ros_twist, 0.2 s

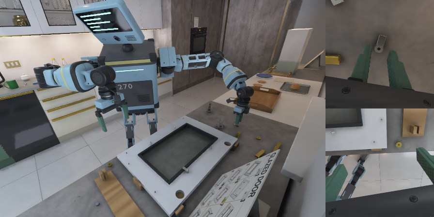R 504 -45 262, 4 4 -100, 74 -68 0, 110. L 285 690 43, -1 0 -100, -58 81 0, 26. Base. Camera 1066 128 610, -88 6 -47, 10 99 -5

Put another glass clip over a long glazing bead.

right_twist: {linear: {x: 0.000, y: 0.000, z: 0.000}, angular: {x: 0.00, y: 0.00, z: 0.00}}
right_gripper: {position: 0.110}
left_twist: {linear: {x: 0.004, y: 0.001, z: -0.034}, angular: {x: 0.00, y: 0.00, z: -0.07}}
left_gripper: {position: 0.026}
cmd_vel: {linear: {x: 0.000, y: 0.000}, angular: {z: 0.00}}
